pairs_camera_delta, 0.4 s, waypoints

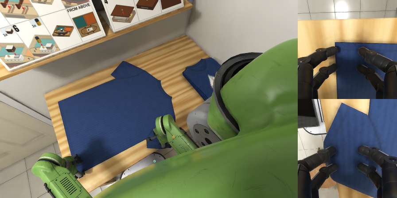R 70 226 819, 0 47 88, -46 -79 41, 38, tips 18 -27 147, 18 27 147, -18 27 147, -18 -27 147. L -372 363 747, 0 46 89, -47 -78 41, 37, tips 18 27 146, 18 -26 147, -18 -26 147, -18 26 147. Base. Camera 1661, 0 -46 -89

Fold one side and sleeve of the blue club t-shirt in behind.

R: position x=+0 y=+2 z=+4 rotation rx=-0.2 ry=+0.5 rz=-0.3 grip=+1 thumb thumb_x=+0 thumb_y=+0 thumb_z=+0 index index_x=+0 index_y=+0 index_z=+0 middle middle_x=+0 middle_y=+0 middle_z=+0 ring ring_x=+0 ring_y=+0 ring_z=+0 | L: position x=+0 y=+2 z=+4 rotation rx=+0.1 ry=+0.1 rz=+0.9 grip=+1 thumb thumb_x=+0 thumb_y=+0 thumb_z=+0 index index_x=+0 index_y=-1 index_z=-1 middle middle_x=+0 middle_y=-1 middle_z=-1 ring ring_x=+0 ring_y=+1 ring_z=-1 | base forward=+0 left=+0 turn_left=+0.0
